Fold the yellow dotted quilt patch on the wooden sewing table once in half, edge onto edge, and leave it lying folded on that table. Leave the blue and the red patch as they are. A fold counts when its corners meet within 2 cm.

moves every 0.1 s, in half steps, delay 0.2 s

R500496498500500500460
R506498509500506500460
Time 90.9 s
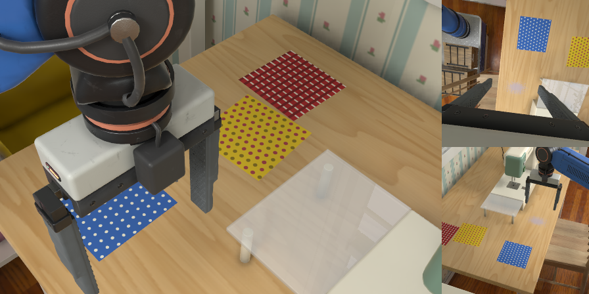C548 R484612318500600500573500568128

R513498526502516500460
R522498543502526500500
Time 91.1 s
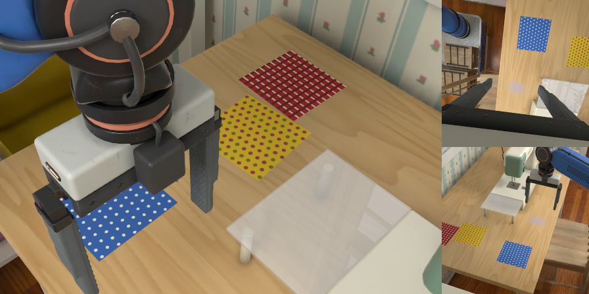C548 R485612319500600500574500567128

R528498556504532499460
R531500564504534499460
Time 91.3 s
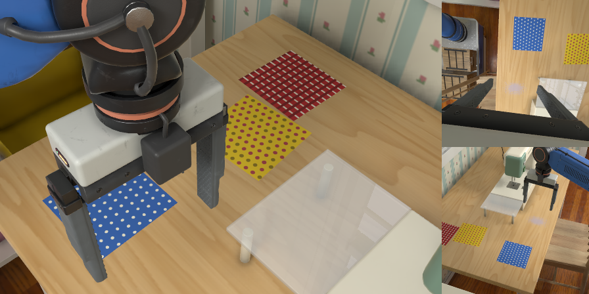C548 R487612324500600500580500559092

R531500564504534501460
R533502563504534501484
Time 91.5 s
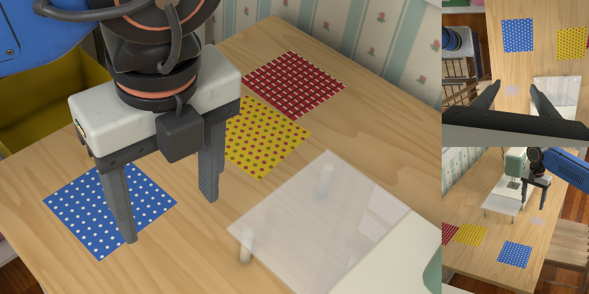C548 R490612331500600502587499548053

R535504565504536499500
R535506563504536499500
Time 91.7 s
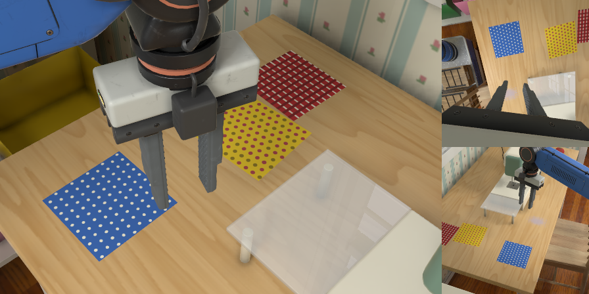C548 R494613338500600503593499537037

R533508561504534499500
R533510563504534499500
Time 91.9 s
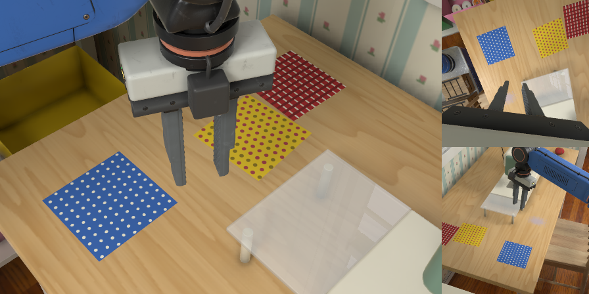C548 R499614347501600504598499520037

R535512561504534499500
R537516561504534499500
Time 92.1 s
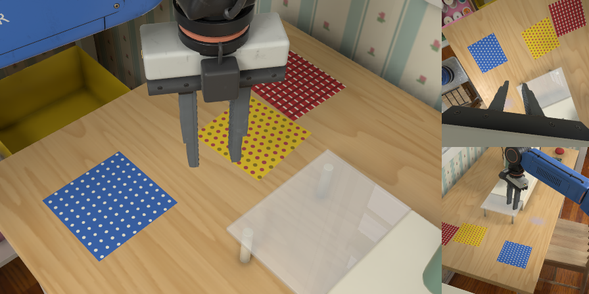C548 R503615354502600504600498507037

R536518559504536499500
R536520559504536499500
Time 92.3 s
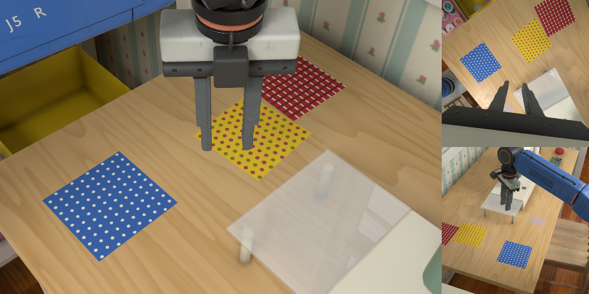C548 R507617361502600505600498494037

R536524557504534499500
R537530552504534499500
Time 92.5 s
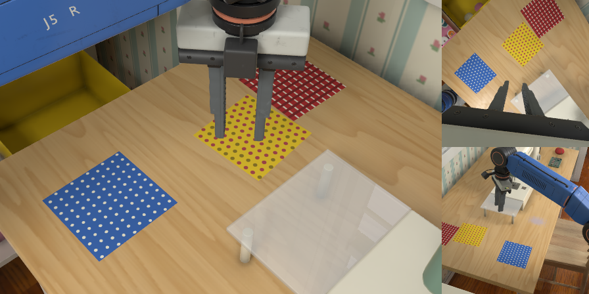C548 R511620368503600506598498480037

R537534550504534501500
R537538549504534501500
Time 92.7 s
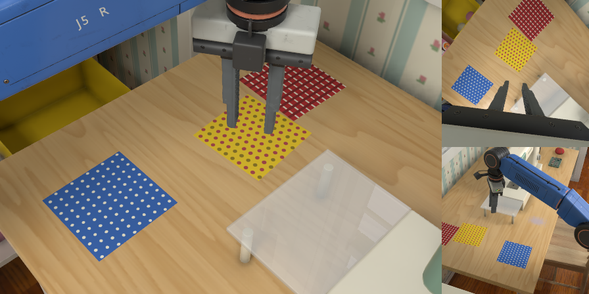C548 R515624373504600506595498467037

R536542545504534499500
R532542535504534499500
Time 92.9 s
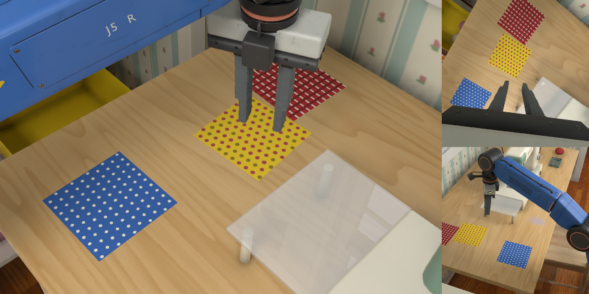C548 R519629379504600507589499455037

R529542526504536499500
R523536516502530500500
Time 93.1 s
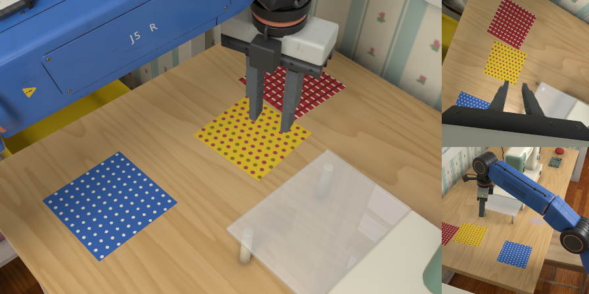C548 R522633382505600507585499447037

R516526511502522500500
R509516507502514500500
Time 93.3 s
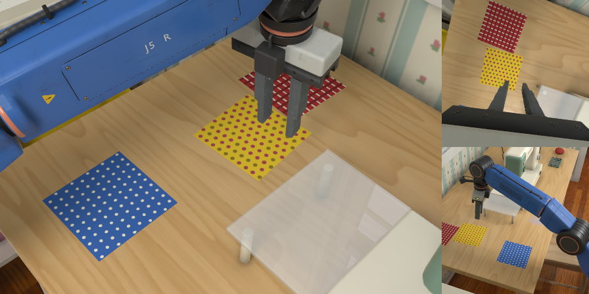C548 R525638384506600507576500435037

hold
hold
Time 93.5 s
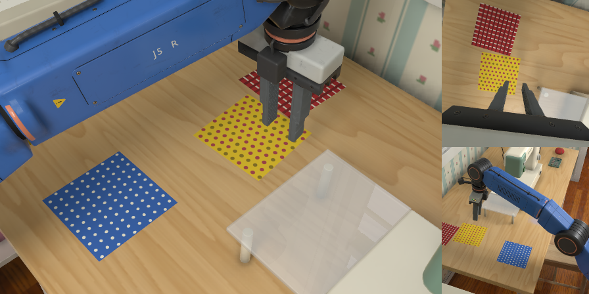C548 R526640385507600507573500432037

hold
hold
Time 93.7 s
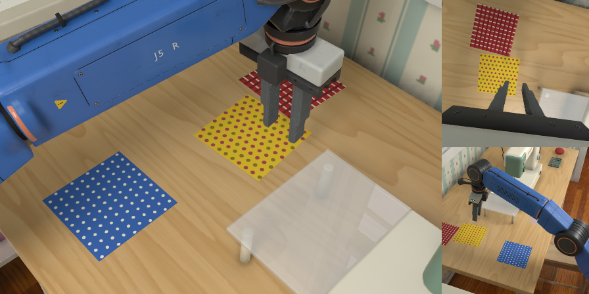C548 R526640385507599507573500432037

hold
R499494496
hold
R499494496
hold
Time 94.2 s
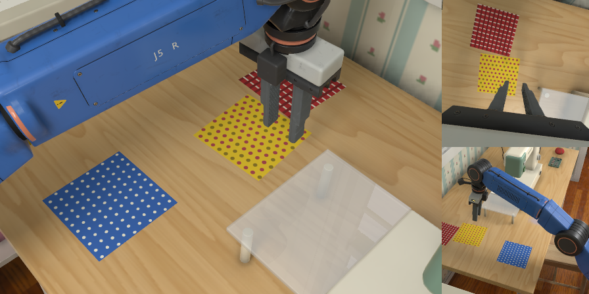C548 R526639385507599507573500432037

hold
R503514506
R506532513498500502500
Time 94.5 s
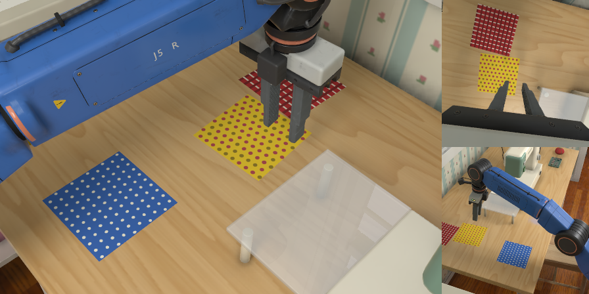C548 R526639385507599507574500432037

R507542515495500505500
R506540511495500505500
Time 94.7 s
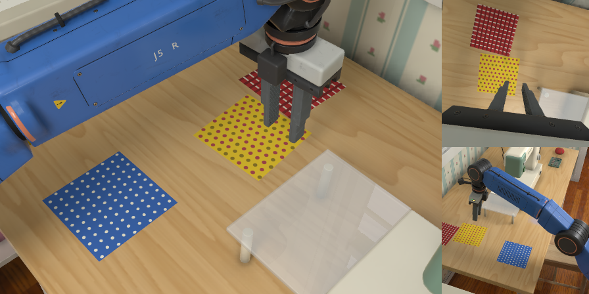C548 R526642386507600507574500432037

R501536506495500505500
R500530500494500503500
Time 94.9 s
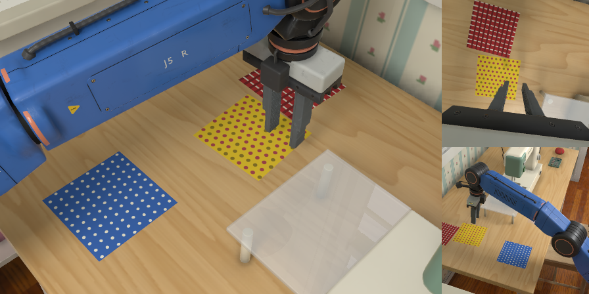C548 R527647388504600505574500432037

R500526498494498503500
R497520496495498505500
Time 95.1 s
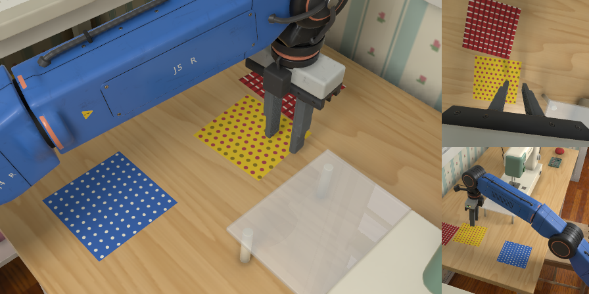C548 R527651388503600503574500432037

R498514498
R500506498
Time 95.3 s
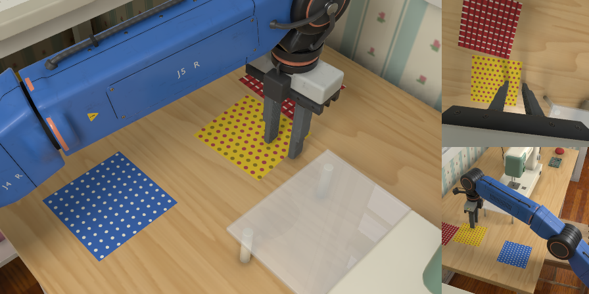C548 R527654388501600501574500433037

R499500496
hold
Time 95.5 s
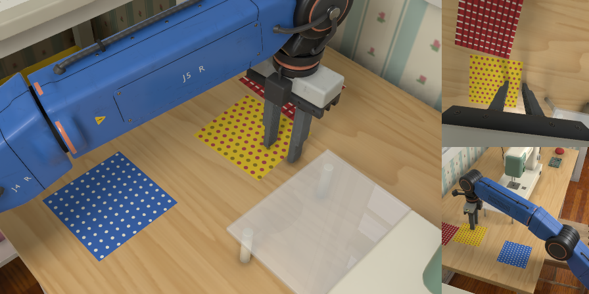C548 R527656389500600500574500433037

hold
hold
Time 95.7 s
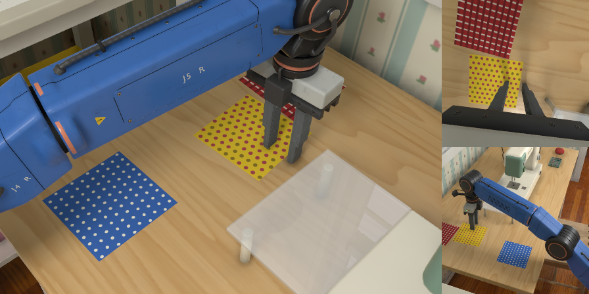C548 R527656388500600500574500433037

R500500498500500500496
hold
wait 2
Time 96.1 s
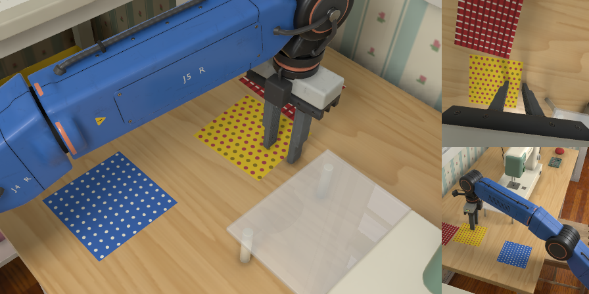C548 R527656388500600500574500433037

R500500498500500500496
hold
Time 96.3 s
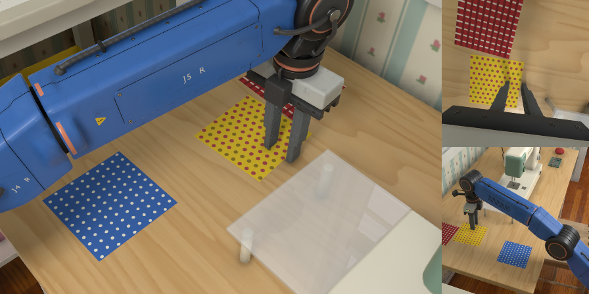C548 R527656388500600500574500433033

R501500496500500500496
hold
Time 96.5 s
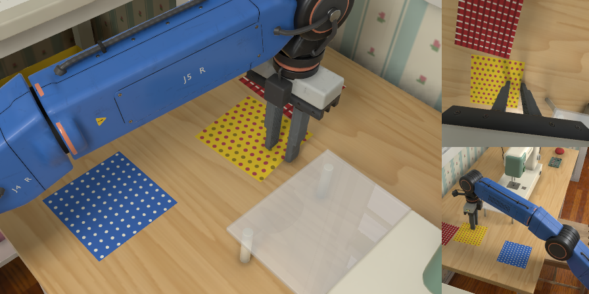C548 R527656388500600500574500433029

R500500498500500498496
hold
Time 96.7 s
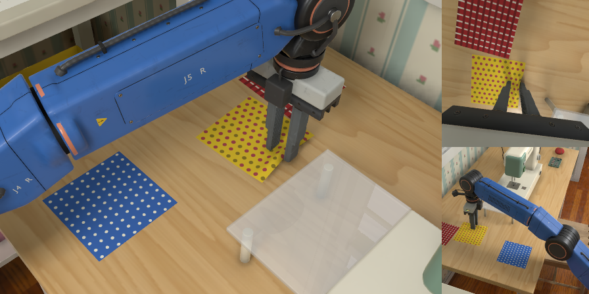C548 R527656388500600500574500433025

R500500498500500500496
hold
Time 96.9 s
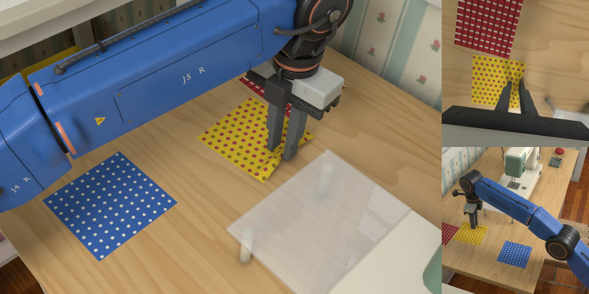C548 R527656388500600500574500433017

R500500498500500500496
hold
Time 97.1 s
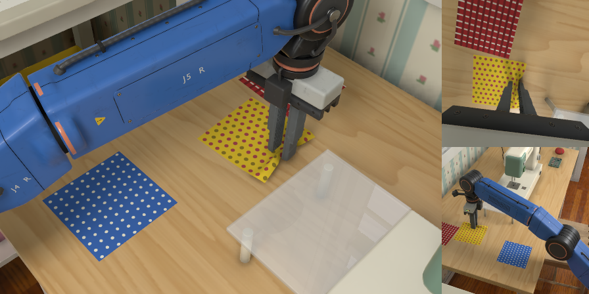C548 R527656388500600500574500433017

R500500498500500500497
hold
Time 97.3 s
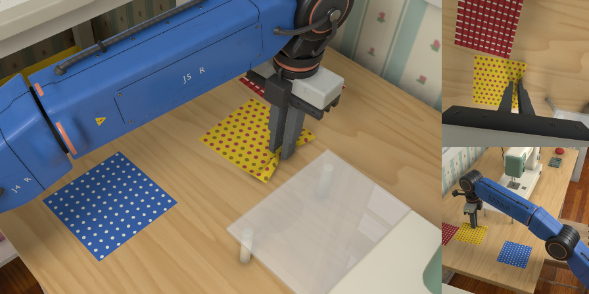C548 R527656388500600500574500433010

R502500498500500500497
hold
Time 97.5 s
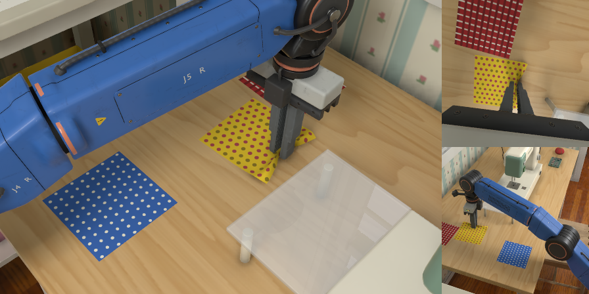C548 R527656388500600500574500433004

R500500498500500498497
hold
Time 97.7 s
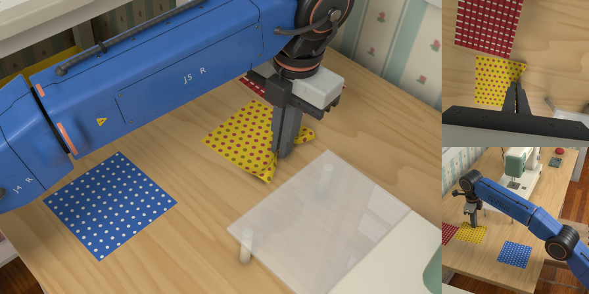C548 R527656388500600500574500433002

hold
hold
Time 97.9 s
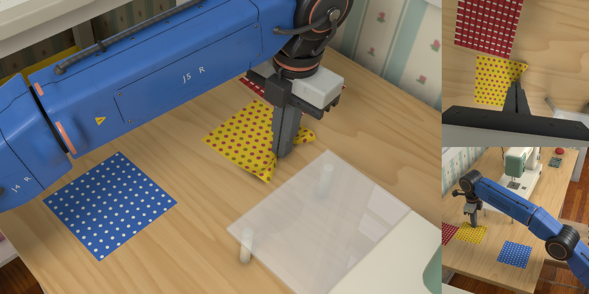C548 R527656388501600500574500433002

R500494498497500496500
R500484498490500490505
R494474501483500483500
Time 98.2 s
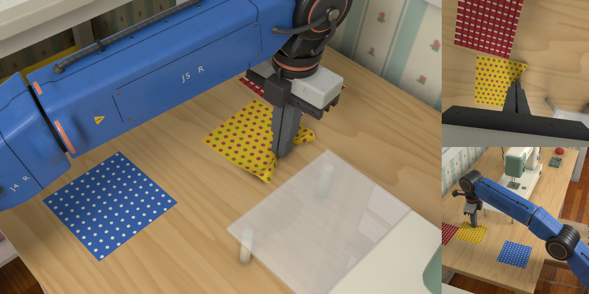C548 R527655389501600499574499433002

R489466506480502475500
R484466513477500471500
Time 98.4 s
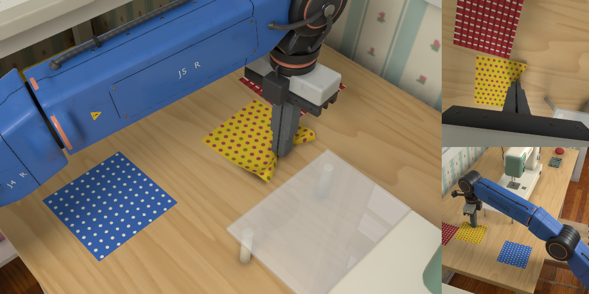C548 R527654389505600495574493433002

R480468516475500472500
R484478513480500477500
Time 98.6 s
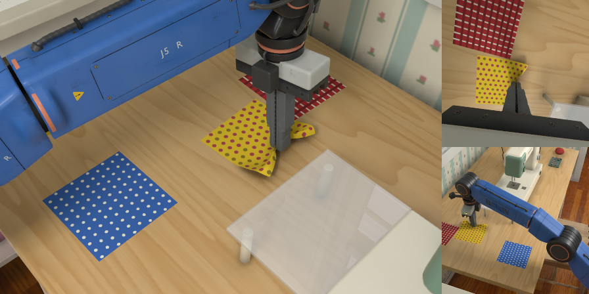C548 R526651390515598487572481434002

hold
R498494498
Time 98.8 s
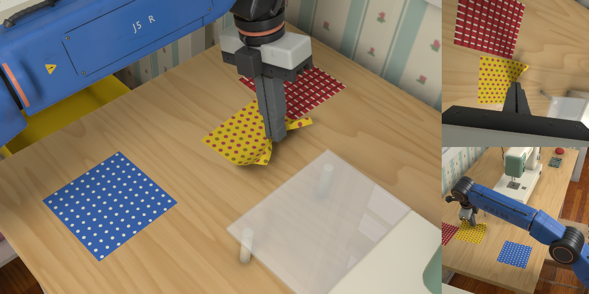C548 R524648392524595478570468436002

R499494496500500500500
R498494498
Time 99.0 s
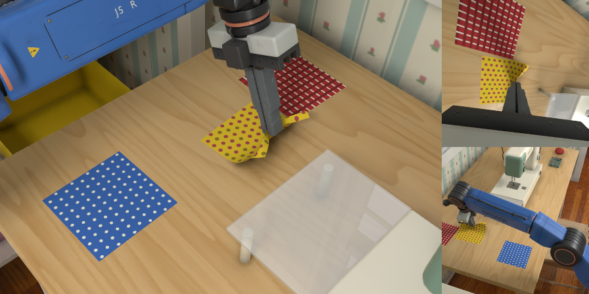C548 R523648392527593476569464437002

R500496498
hold
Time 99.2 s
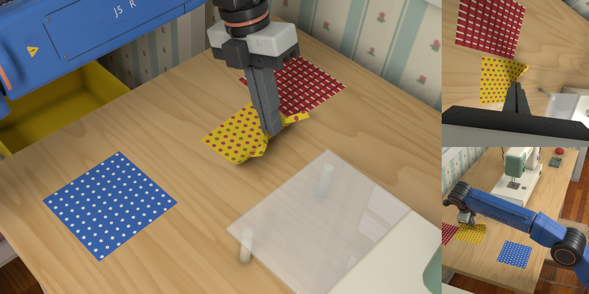C548 R523648392527593476569464437002

hold
R487492508490500488500
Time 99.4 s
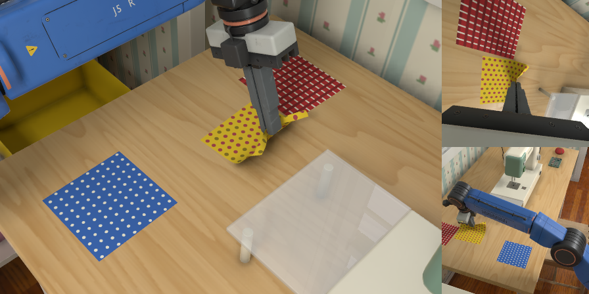C548 R523648392527593476569464437002

R475488519480502477500
R468490526477502473500
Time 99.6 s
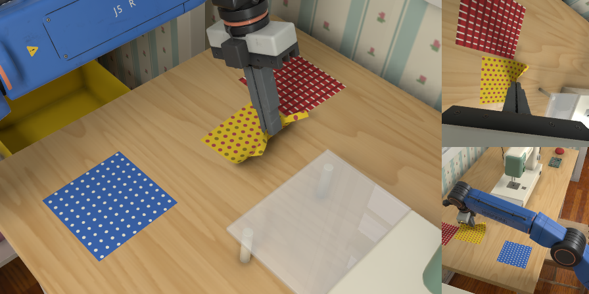C548 R523648392527593475568463437002

R471500523478500475500
R473506523480500479500
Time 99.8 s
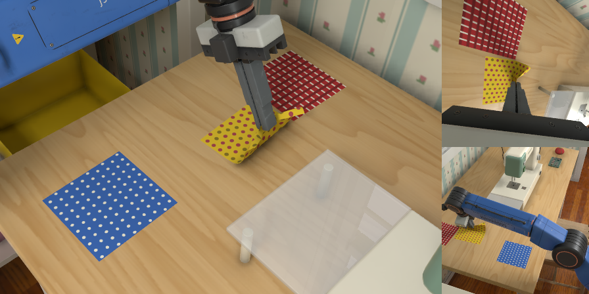C548 R519647396538586465563449441002

R475512520487500484500
R480516516
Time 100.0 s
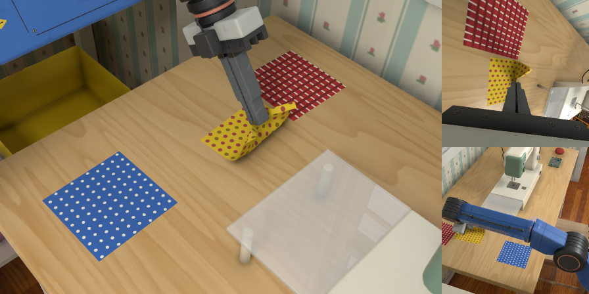C548 R517647398543581460559441445002

R484512511498500498500
R491506506
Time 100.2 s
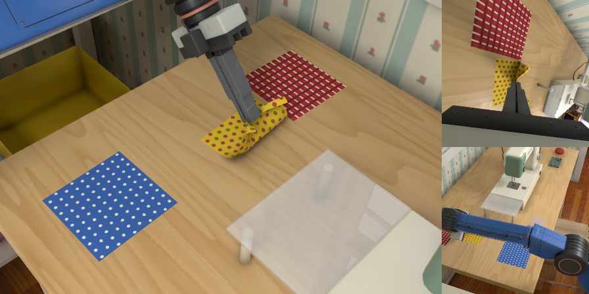C548 R514649400547577457556436448002

R496502501
hold
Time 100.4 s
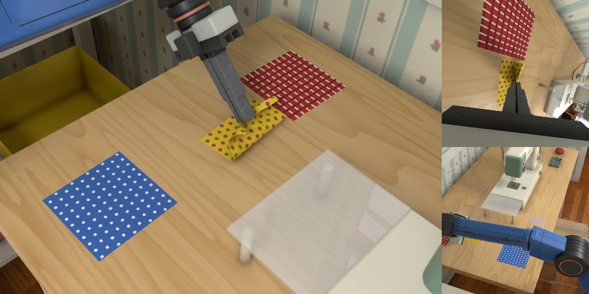C548 R513651402547576456556435448002

R500496498
hold
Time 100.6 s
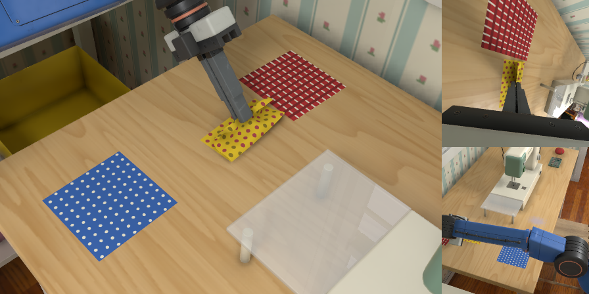C548 R513651401547576456556436448002

R500496498500500500518
hold
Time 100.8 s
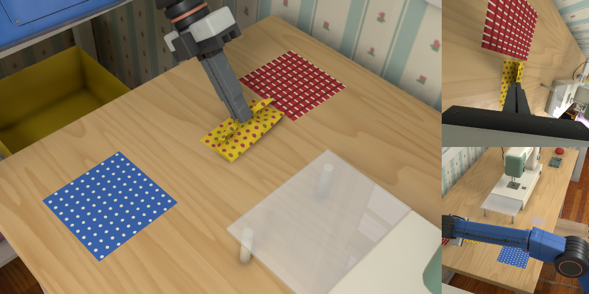C548 R513651402547577456556436448002

hold
hold
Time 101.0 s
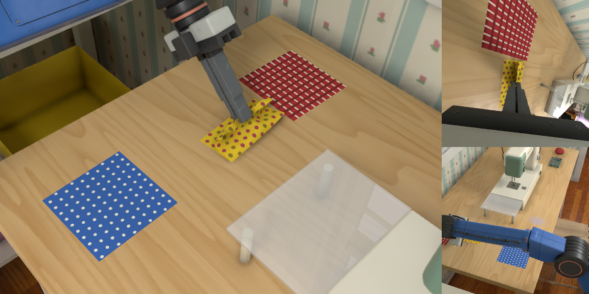C548 R513651402547577456556436448002

hold
R489496508505500505500
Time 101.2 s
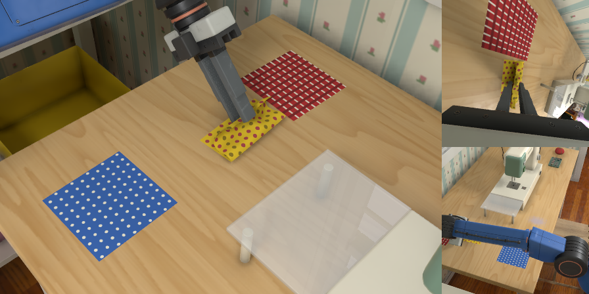C548 R513651402547576456556436448020

R477494518512500512500
R471484523519500519500
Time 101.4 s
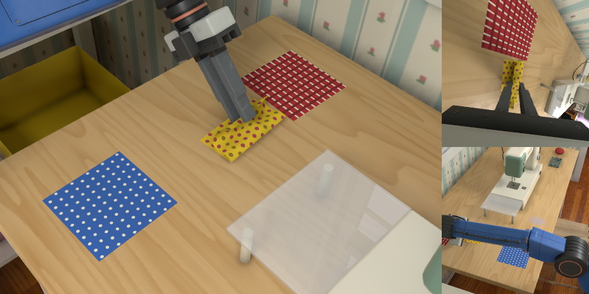C548 R512651402547577456556436448020

R473470523524500524500
R489456516528498524500
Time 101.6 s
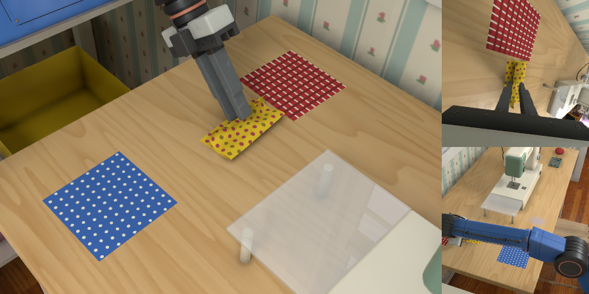C548 R509651404543582461560442444020

R511446504530496519500
R535450492531496517500
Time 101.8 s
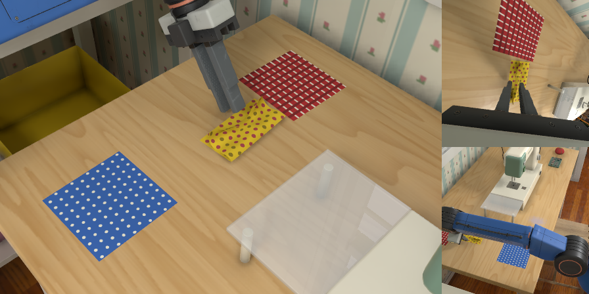C548 R507647407535588469564453439020

R553466487533496517500
R562484481533498515500
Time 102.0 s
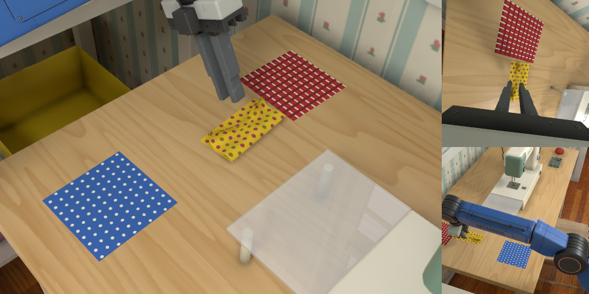C548 R509642407530593480568464436020

R564494481533498515500
R558504482533496515500
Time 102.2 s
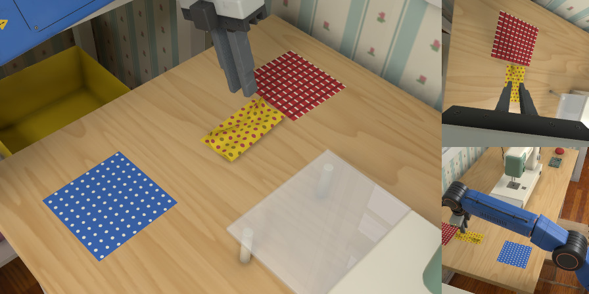C548 R517639405523597495571480433020

R550514485533496513500
R531508491522498508500
